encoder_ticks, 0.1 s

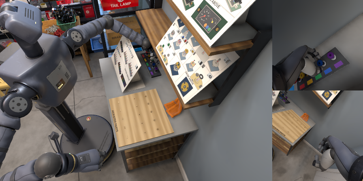R joints 36 77 -19 122 92 -74 -2, 441 -300 352, 0 0 -100, 76 65 0, 11, tips 17 28 107, 17 66 108, 6 43 74, -10 40 66, -21 39 60. L joints 40 77 -65 76 63 -41 45, 483 604 77, -12 -8 -99, -82 -55 14, 29, tips 15 -25 124, 24 -69 125, 6 -69 125, -10 -41 64, -22 -39 59. Torso joints 789. Base. Camera 661 -401 1082, -19 55 -81, 95 31 -1
2463,2924,1832,3439,3095,1207,2029,11,17,28,107,17,66,108,6,43,74,-10,40,66,-21,39,60,2498,2922,1308,2910,2765,1585,2563,29,15,-25,124,24,-69,125,6,-69,125,-10,-41,64,-22,-39,59,789,0,0,2048

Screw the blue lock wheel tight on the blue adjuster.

2465,2923,1832,3438,3096,1205,2029,12,17,28,107,17,66,108,6,43,73,-10,40,66,-21,39,59,2521,2889,1309,2924,2638,1429,2900,29,14,-25,124,24,-69,125,6,-69,125,-10,-40,65,-21,-40,60,788,0,0,2048
